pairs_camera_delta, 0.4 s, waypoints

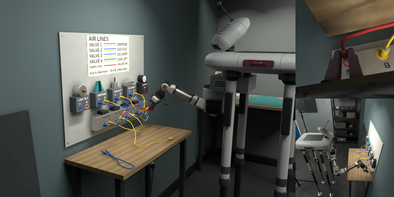R 23 80 2187, -47 76 44, -52 17 -84, 14. Base. Camera 1491, 0 -98 -19

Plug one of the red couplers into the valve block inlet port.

position x=-8 y=-1 z=+6 rotation rx=+0.1 ry=+0.1 rz=+0.1 grip=-14 | base forward=+0 left=+0 turn_left=+0.0
